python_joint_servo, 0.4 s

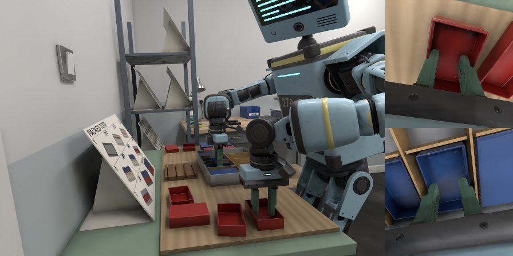R joints 88 2 -88 80 -106 89 -104, 440 60 60, 0 0 -100, -4 100 0, 30. L joints 71 71 -73 110 -105 79 -52, 395 392 33, 0 0 -100, 100 -1 0, 30. Torso joints 490. Base. Camera 610 909 344, -8 -98 -16, -99 9 -5
right.servo_j([1.542, 0.034, -1.534, 1.396, -1.845, 1.554, -1.821])
right.gripper.move(0.030)
left.servo_j([1.232, 1.246, -1.281, 1.927, -1.833, 1.385, -0.905])
left.gripper.move(0.030)
torso.move(0.490)
base.move(0.000, 0.000, 0.000)

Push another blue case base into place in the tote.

right.servo_j([1.512, 0.032, -1.558, 1.374, -1.871, 1.516, -1.833])
